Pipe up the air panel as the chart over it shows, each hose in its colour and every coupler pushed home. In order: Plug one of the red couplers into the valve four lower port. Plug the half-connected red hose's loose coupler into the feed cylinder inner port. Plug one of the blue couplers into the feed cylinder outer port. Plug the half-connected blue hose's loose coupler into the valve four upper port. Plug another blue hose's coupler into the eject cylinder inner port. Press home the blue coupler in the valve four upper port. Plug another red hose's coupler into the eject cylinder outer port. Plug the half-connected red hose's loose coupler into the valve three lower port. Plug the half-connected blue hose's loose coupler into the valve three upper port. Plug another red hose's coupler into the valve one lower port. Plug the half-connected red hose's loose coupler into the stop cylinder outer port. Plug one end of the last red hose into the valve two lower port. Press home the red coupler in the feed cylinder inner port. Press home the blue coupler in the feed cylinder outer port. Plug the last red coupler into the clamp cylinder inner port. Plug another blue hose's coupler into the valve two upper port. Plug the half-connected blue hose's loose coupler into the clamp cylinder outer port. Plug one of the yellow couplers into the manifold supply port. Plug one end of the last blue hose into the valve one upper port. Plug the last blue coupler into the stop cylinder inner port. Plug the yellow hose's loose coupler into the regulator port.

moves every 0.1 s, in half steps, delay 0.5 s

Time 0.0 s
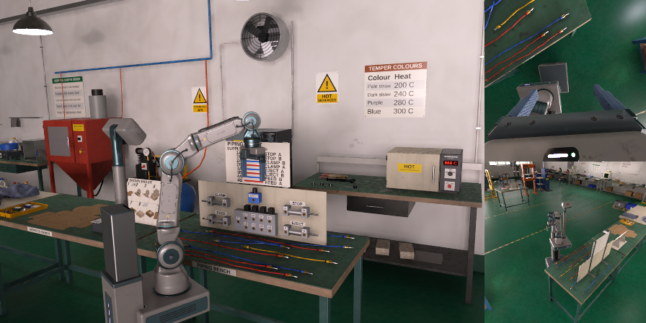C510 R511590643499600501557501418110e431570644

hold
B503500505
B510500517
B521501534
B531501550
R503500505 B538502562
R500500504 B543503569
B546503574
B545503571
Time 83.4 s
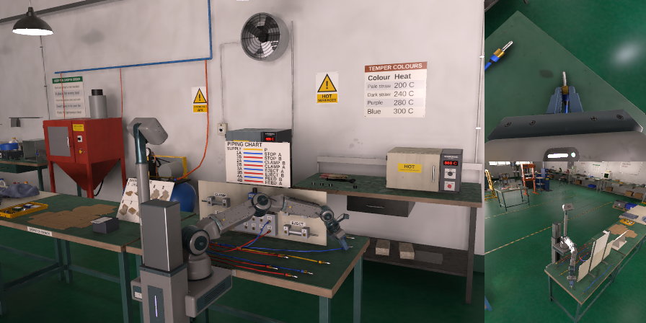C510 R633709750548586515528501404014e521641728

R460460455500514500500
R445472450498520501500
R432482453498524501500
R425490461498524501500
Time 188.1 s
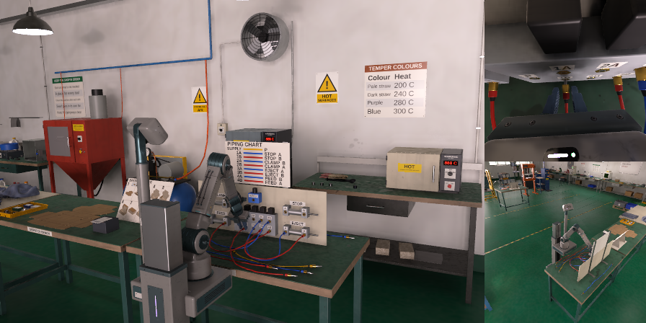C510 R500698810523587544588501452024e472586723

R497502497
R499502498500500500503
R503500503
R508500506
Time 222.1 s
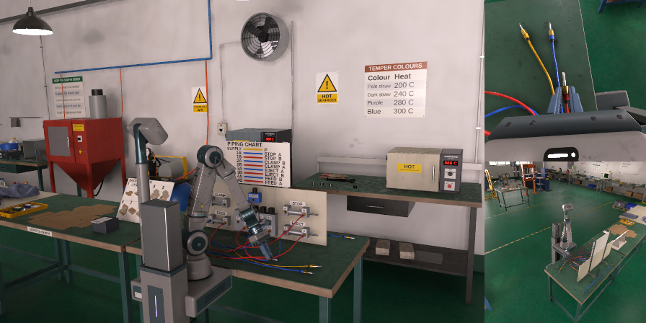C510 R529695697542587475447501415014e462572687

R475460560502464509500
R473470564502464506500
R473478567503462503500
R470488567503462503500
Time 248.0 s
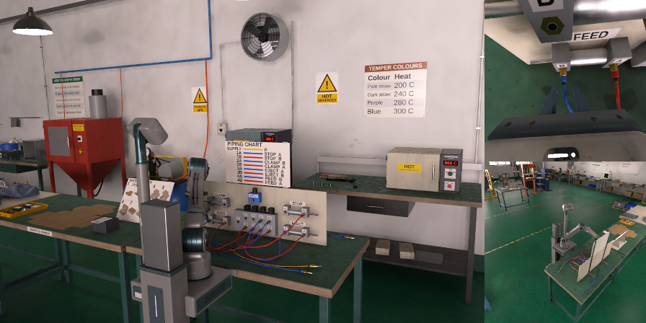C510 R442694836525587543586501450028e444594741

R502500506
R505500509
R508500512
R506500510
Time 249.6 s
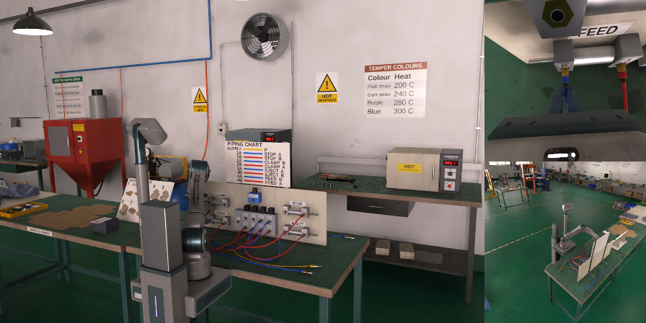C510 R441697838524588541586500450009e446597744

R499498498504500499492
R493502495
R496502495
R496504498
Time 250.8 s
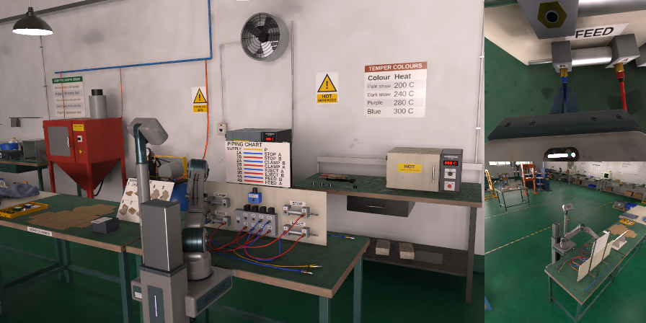C510 R442696838525586544586501449005e444596742

hold
R492502491498500501515
R491502492497500500513
hold
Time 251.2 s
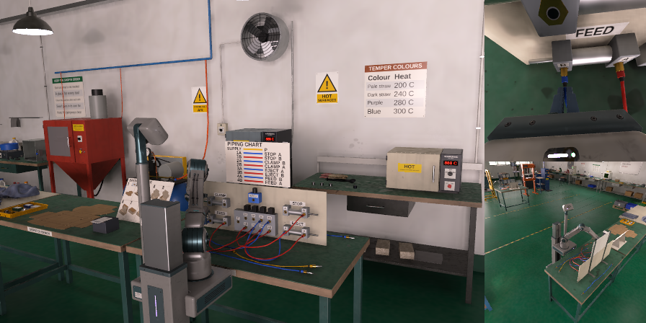C510 R442697837525586544586501449005e444595742

R502498499
R504500499
R504500499
R503500500
hold
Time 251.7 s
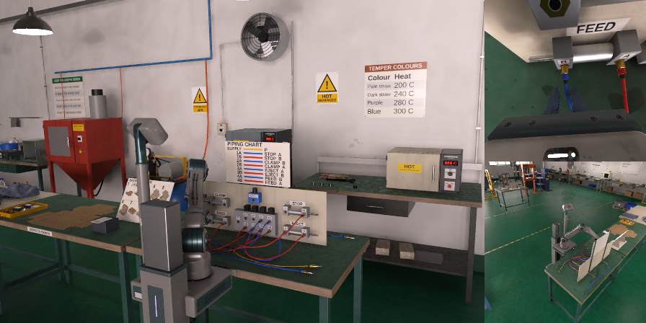C510 R440697836525586544586500449019e443595742

hold
hold
R499500498
R497500500
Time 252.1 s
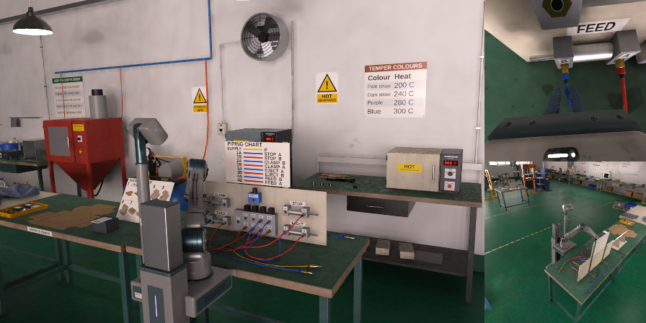C510 R441697836525587543586500449018e443595742

R498500501501498502491
R500502503
R503502503
hold
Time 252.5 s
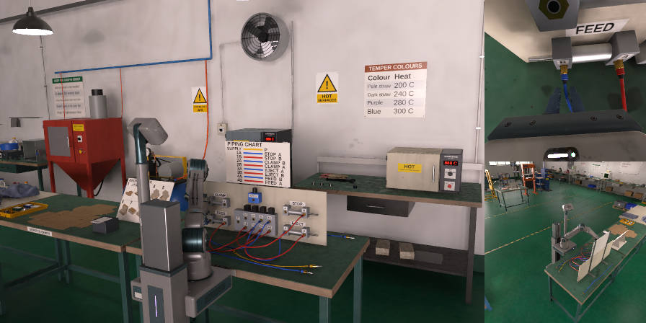C510 R441697836525587543586500449018e444595742

R501500502
hold
hold
hold
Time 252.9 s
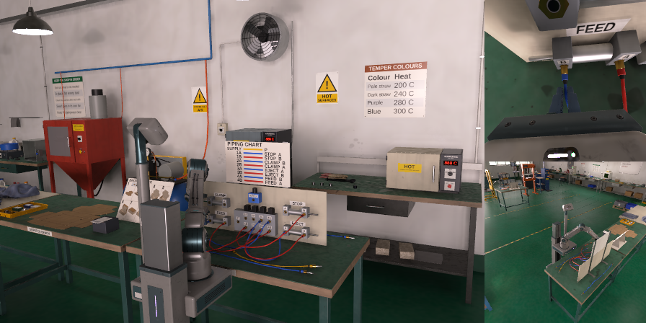C510 R441697836524587544586501450009e444595742

R504498505
R508498509
R510500512
R512500514
R515500518
R517502520
R519502523
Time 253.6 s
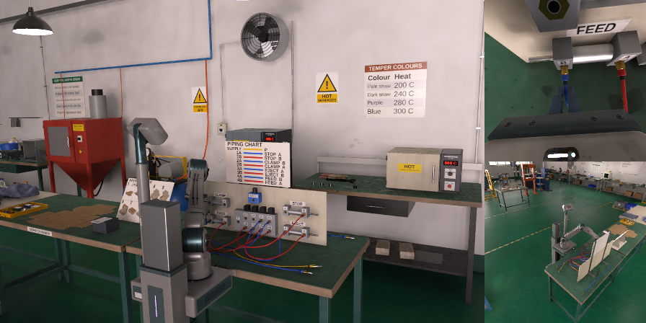C510 R441697837524587544587501450009e444595742

R522502523
R522502523504500499500
hold
R522502523
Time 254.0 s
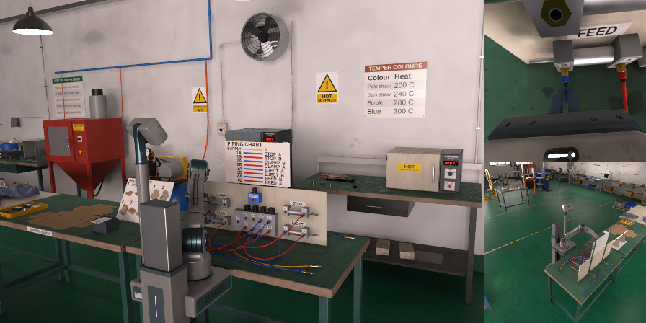C510 R442697838524587543587501450009e445596743

hold
hold
R516502516
R511502507506500498506
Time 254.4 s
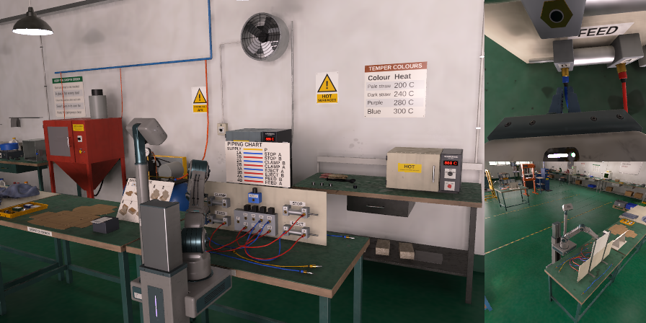C510 R442697838523588542587501450009e446597744

R506502500
R494504490
R490498488
R492498494
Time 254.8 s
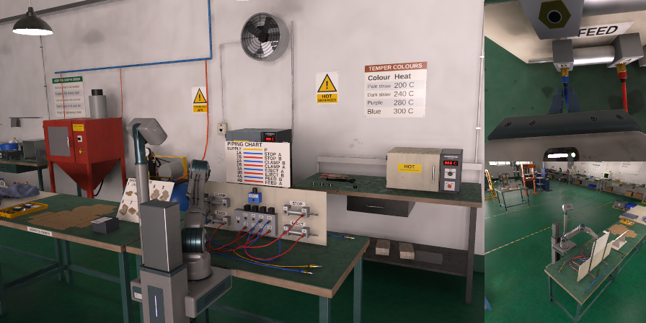C510 R442697838523588542587501450009e446597744

R493500498
R494500500
R497500500500498500500
hold
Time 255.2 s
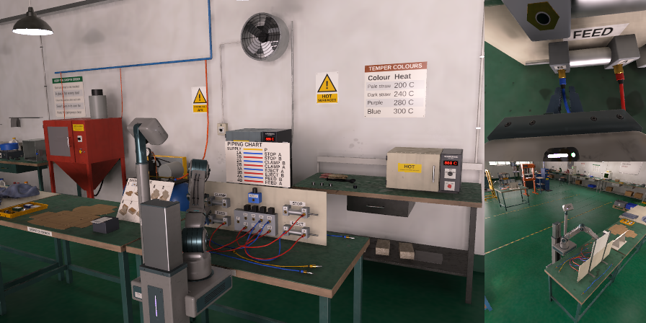C510 R443697837524587543586502449015e446596743

R503500500500500500500
R504498499
R503500500
R503500500
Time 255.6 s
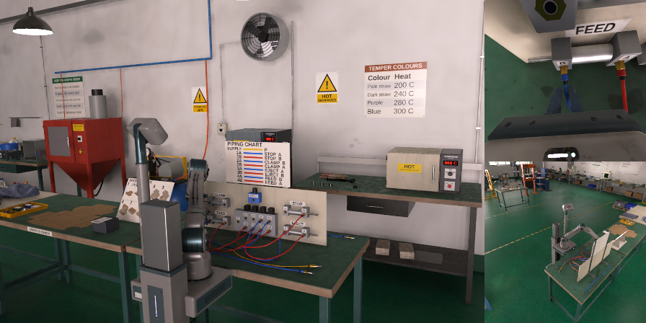C510 R441697837524587544586502450015e444595742

hold
R503500500
hold
hold
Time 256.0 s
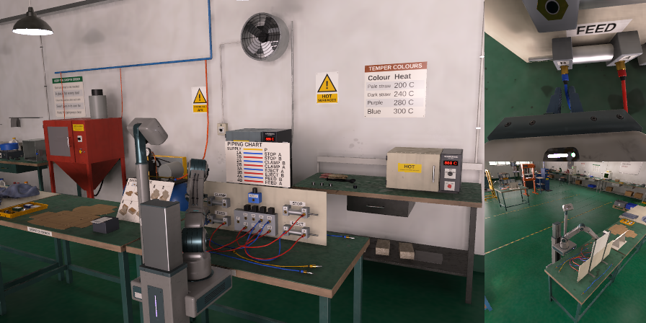C510 R441697837524587544587502450015e444595742

hold
R500498500500500500512
hold
R498498501
hold
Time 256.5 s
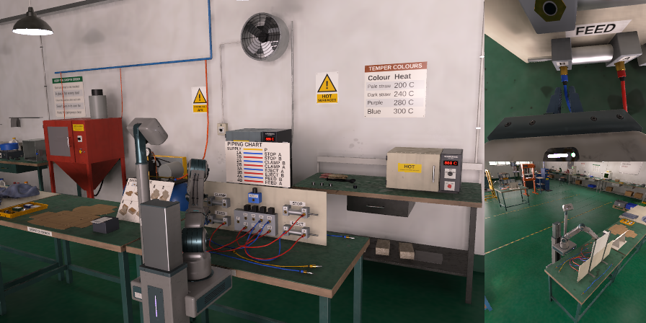C510 R442697837524587544587502450015e444595742

hold
hold
hold
R499500498
R497500500
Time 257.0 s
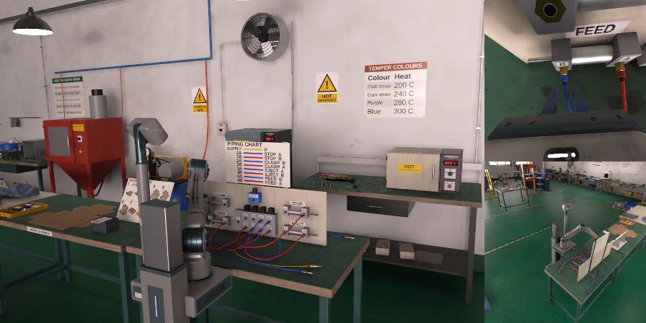C510 R442697837524587544587502450027e444595742

hold
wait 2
R496486495
R491472492500498500500
R483454486500492500500
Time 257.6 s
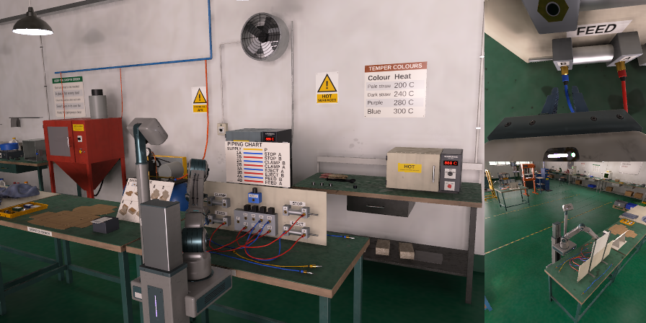C510 R441697837524587544587502450027e444595742

R472444479500486500504
R457442471500476500500
R442448465500468500500
R438460464500464500500
R438470466500464500500
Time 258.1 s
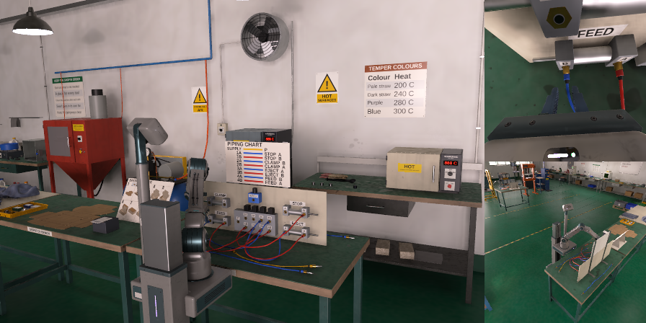C510 R440693836523587544587502451027e444594741

R439480468500464500500e513484476
R440486469500464500504
R439488468500464500500
R438490466500464500500
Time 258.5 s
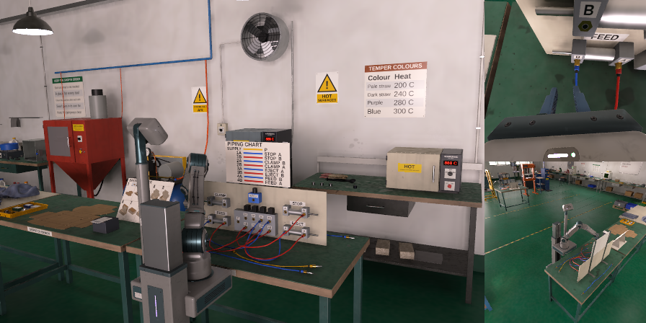C510 R430682830515586548595502468031e445587732

R435494463500464500500
R434498459500462500500
R431504456498462501500
R430508452498464501500
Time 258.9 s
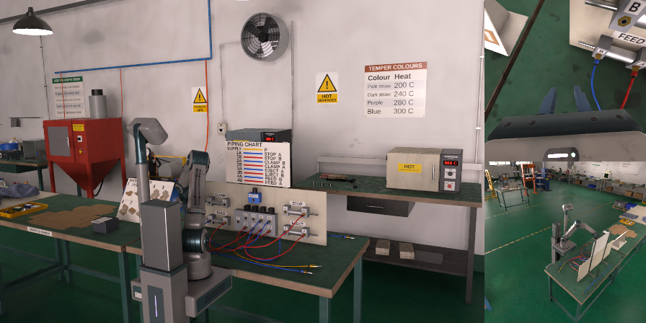C510 R418678823502586550600501494035e447583726

R426516447500464500500
R420524442500464500500
R421536438500468500500
R430546436500470500500
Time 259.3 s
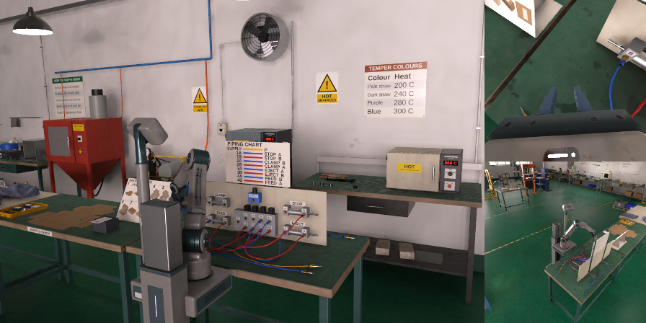C510 R404677815489586549598501521035e448581722

R434558438500474500500
R439566447498478501500
R453568463498484501500
R471562478500490500500
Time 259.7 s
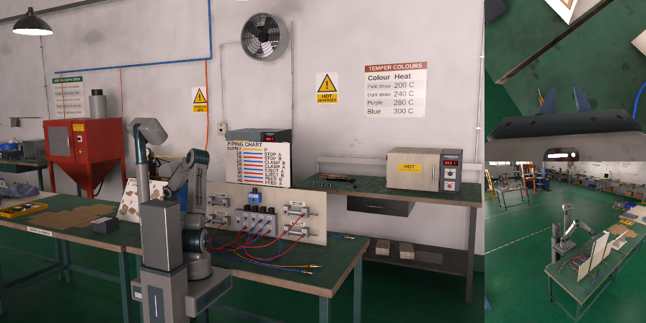C510 R388681804477586545589501545035e448580721

R487546488500494500500
R495530494
R503514500
hold
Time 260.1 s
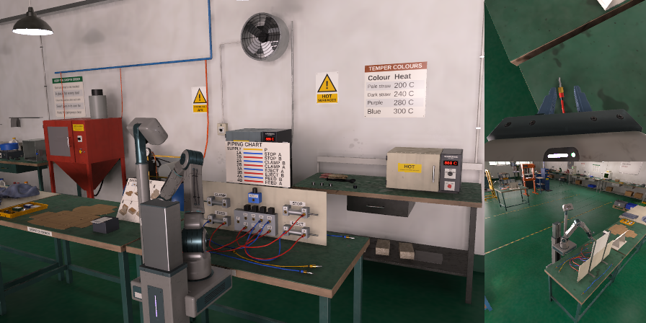C510 R375693792469587539580501560035e440582724

hold
hold
hold
R503510503
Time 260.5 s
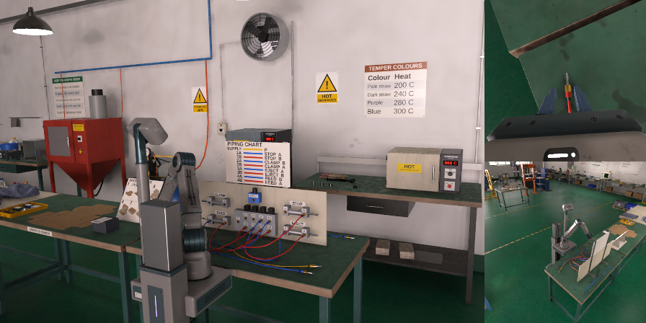C510 R372702790467587538578501563035e430584726

R505520506
R504526505
R504524502
R503522500
R503518503
R501512502
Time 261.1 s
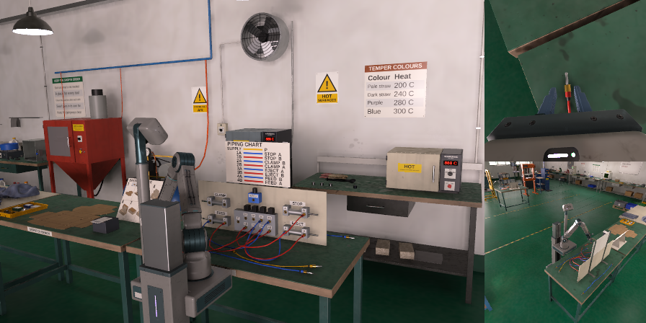C510 R373703790468586538578501563035e429585726

hold
hold
R502502499499500498466
hold
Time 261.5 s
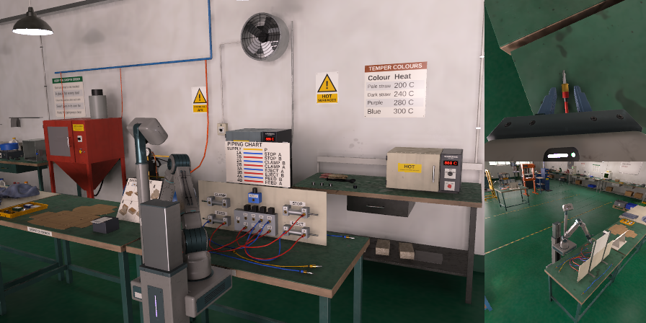C510 R374708791467586538578501563035e423586727

hold
hold
R501502502
hold
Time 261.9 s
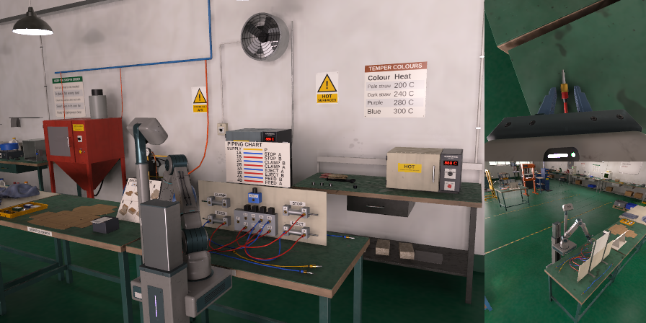C510 R374709791467586538578501563035e421587727

hold
hold
R500490500500502500500
R500474500
R501452502e569486502
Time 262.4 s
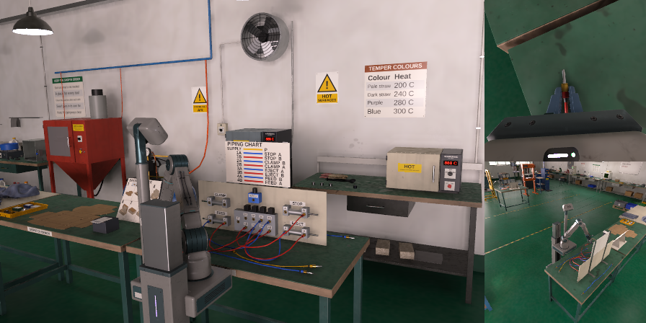C510 R374709791468587538577501563014e422587728

R507432502500502500500
R517418501500506500500
R526414496500510500500
R537414497500516500500e557470449
R550416497500520500500
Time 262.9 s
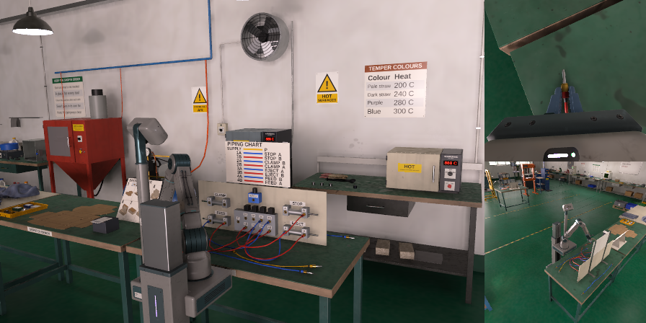C510 R374706791468587538578501562014e424586727

R564424495500524500500
R574434492500528500500
R584442494500532500500
R591450499500534500500
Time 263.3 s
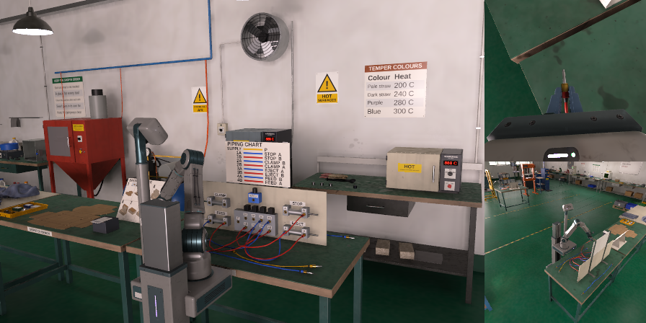C510 R378689791471587540581501558014e441581723

R592458503500534500500
R589466506500536500500
R588472512500536500500
R590476513500536500500
